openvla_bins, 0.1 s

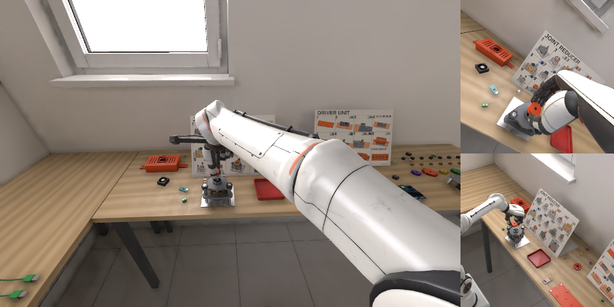R -62 65 669, -1 83 56, -4 -56 83, 29, tips 21 40 176, 34 91 178, 9 91 177, -14 61 80, -31 59 72. Base. Camera 586, 0 -83 -56

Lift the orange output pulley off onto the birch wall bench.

111 130 125 128 128 128 28 128 128 128 128 128 128 128 128 128 128 128 128 128 128 128 128 128 128
